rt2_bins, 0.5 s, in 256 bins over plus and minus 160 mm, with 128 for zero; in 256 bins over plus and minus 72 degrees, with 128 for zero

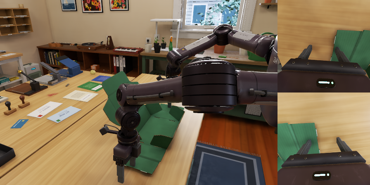R 547 -296 883, 1 -9 -100, -1 -100 9, 88. L 548 308 887, 0 10 -100, 0 -100 -10, 80. Base. Camera 294 760 1416, 38 -83 -40, -91 -41 -1

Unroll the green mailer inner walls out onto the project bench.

0 128 147 127 115 129 128 158 128 109 126 141 128 128 158 128 128 128
